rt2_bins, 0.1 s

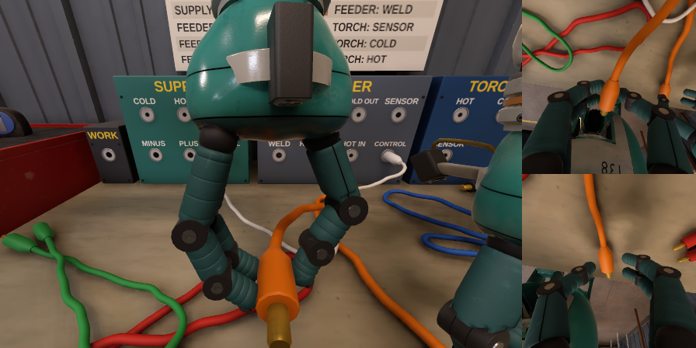R 272 -165 49, -17 -3 -98, 26 -96 -2, 37, tips 0 -28 145, 12 26 146, -12 27 146. L 297 -9 100, -20 -3 -98, 16 -99 0, 19, tips 0 19 144, 12 -14 145, -12 -19 145. Base. Head 0 23. Camera 200 0 210, 92 0 -39, 0 -100 0

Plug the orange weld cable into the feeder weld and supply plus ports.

0 126 128 121 128 128 131 180 128 128 128 128 128 128 128 128 128 128 128 128 128 128 128 247 128 128 128 128 128 128 128 128 128 128 128 128 128 128
